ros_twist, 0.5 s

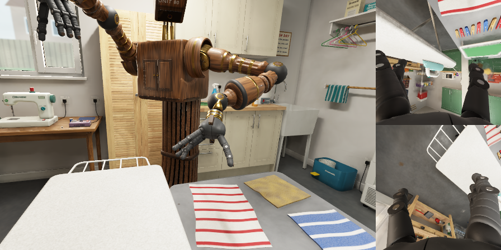R 676 14 1334, 0 0 -100, 0 100 0, 126, tips 0 -75 145, 23 74 147, 0 74 147, -23 74 147. L 516 461 975, 74 15 -66, -20 98 0, 126, tips 0 76 145, 23 -102 130, 0 -74 147, -23 -102 130. Camera 1038 668 1220, -86 -45 -24, -47 88 3

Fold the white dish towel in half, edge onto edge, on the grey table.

right_twist: {linear: {x: 0.000, y: 0.000, z: 0.000}, angular: {x: 0.00, y: 0.00, z: 0.00}}
right_gripper: {position: 0.126}
right_thumb: {thumb_x: 0.000, thumb_y: 0.000, thumb_z: 0.000}
right_index: {index_x: 0.000, index_y: 0.000, index_z: 0.000}
right_middle: {middle_x: 0.000, middle_y: 0.000, middle_z: 0.000}
right_ring: {ring_x: 0.000, ring_y: 0.000, ring_z: 0.000}
left_twist: {linear: {x: -0.096, y: 0.099, z: -0.098}, angular: {x: -0.66, y: 0.31, z: 1.32}}
left_gripper: {position: 0.126}
left_thumb: {thumb_x: 0.000, thumb_y: 0.000, thumb_z: 0.000}
left_index: {index_x: 0.000, index_y: 0.000, index_z: 0.000}
left_middle: {middle_x: 0.000, middle_y: 0.000, middle_z: 0.000}
left_ring: {ring_x: 0.000, ring_y: 0.000, ring_z: 0.000}
